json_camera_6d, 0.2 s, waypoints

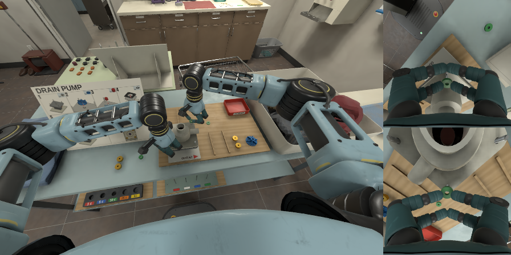R 11 -38 600, 0 58 82, -81 -48 34, 11, tips 19 -13 108, 19 13 108, -19 6 108, -19 -6 108. L -101 83 514, 0 58 82, -81 -48 34, 0, tips 19 5 108, 19 -7 108, -19 -13 107, -19 14 107. Base. Head -9 54. Camera 583, 0 -58 -82
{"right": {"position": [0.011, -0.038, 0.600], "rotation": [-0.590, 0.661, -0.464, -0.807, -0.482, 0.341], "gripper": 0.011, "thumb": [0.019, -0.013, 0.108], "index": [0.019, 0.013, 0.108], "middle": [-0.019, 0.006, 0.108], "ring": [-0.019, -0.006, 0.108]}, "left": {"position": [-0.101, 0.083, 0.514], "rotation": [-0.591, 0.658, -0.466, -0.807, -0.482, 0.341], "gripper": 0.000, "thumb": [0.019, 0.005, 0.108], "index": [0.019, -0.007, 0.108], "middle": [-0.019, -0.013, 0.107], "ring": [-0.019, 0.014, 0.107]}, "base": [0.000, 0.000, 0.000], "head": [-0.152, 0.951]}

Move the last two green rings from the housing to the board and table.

{"right": {"position": [0.025, -0.048, 0.594], "rotation": [-0.525, 0.696, -0.490, -0.851, -0.428, 0.304], "gripper": 0.000, "thumb": [0.019, -0.012, 0.108], "index": [0.019, 0.010, 0.106], "middle": [-0.019, 0.004, 0.107], "ring": [-0.019, -0.003, 0.107]}, "left": {"position": [-0.111, 0.080, 0.503], "rotation": [-0.526, 0.694, -0.492, -0.851, -0.429, 0.304], "gripper": 0.000, "thumb": [0.019, 0.004, 0.107], "index": [0.019, -0.004, 0.107], "middle": [-0.019, -0.012, 0.107], "ring": [-0.019, 0.012, 0.107]}, "base": [0.000, 0.000, 0.000], "head": [-0.152, 0.950]}
